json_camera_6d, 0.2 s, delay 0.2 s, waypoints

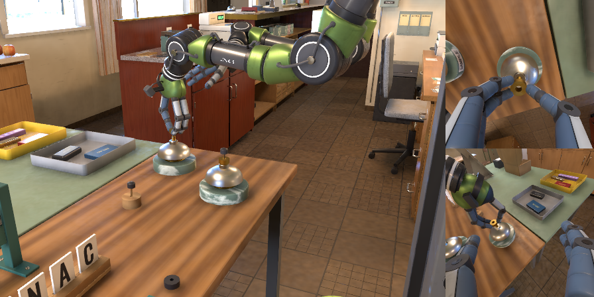R -71 -199 1263, -73 65 -20, -45 -24 86, 126, tips 0 -75 146, 12 74 147, -12 74 147. L -134 -57 1156, 0 94 35, -64 -27 72, 18, tips 0 18 145, 12 -18 146, -12 -16 146. Camera 465, 0 -94 -35
{"right": {"position": [-0.071, -0.199, 1.263], "rotation": [-0.515, -0.717, -0.470, -0.447, -0.243, 0.861], "gripper": 0.126, "thumb": [0.000, -0.075, 0.146], "index": [0.012, 0.074, 0.147], "middle": [-0.012, 0.074, 0.147]}, "left": {"position": [-0.134, -0.057, 1.156], "rotation": [-0.769, 0.224, -0.599, -0.639, -0.265, 0.722], "gripper": 0.018, "thumb": [0.000, 0.018, 0.145], "index": [0.012, -0.018, 0.146], "middle": [-0.012, -0.016, 0.146]}}

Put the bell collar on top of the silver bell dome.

{"right": {"position": [-0.071, -0.199, 1.263], "rotation": [-0.514, -0.717, -0.470, -0.447, -0.244, 0.861], "gripper": 0.126, "thumb": [0.000, -0.075, 0.146], "index": [0.012, 0.074, 0.147], "middle": [-0.012, 0.074, 0.147]}, "left": {"position": [-0.136, -0.051, 1.158], "rotation": [-0.767, 0.226, -0.601, -0.642, -0.258, 0.722], "gripper": 0.003, "thumb": [0.000, 0.011, 0.142], "index": [0.012, -0.011, 0.144], "middle": [-0.012, -0.010, 0.144]}}
